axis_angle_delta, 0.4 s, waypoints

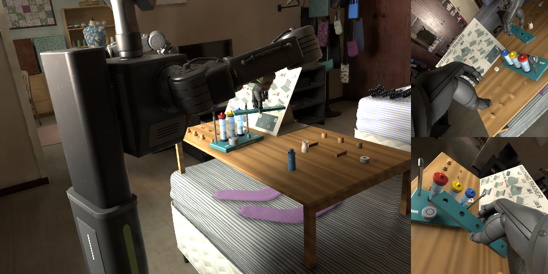R 573 10 368, 1 -1 -100, 58 81 0, 29, tips 13 18 104, 20 60 106, 5 60 105, -8 36 47, -18 35 42. L 479 305 482, 1 0 -100, -91 42 -1, 44, tips 12 -11 105, 20 -67 105, 5 -67 105, -8 -34 55, -18 -33 50. Base. Camera -429 -802 698, 63 71 -31, 72 -68 -10

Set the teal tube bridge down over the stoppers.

right position: -2.4 7.6 2.9; rotation: 0.01 0.01 1.00 20.5; gripper: 1.4; thumb: 0.1 1.7 -0.5; index: 0.0 -1.1 -0.3; middle: 0.0 -0.8 -0.3; ring: 0.0 -0.1 0.1; little: 0.1 -0.1 0.1
left position: 0.0 -0.1 0.0; rotation: -0.40 0.09 0.91 0.3; gripper: 4.4; thumb: 0.0 0.0 0.0; index: 0.0 0.1 0.0; middle: 0.0 0.0 0.0; little: 0.0 0.0 -0.1
base: 0.0 0.0 0.0
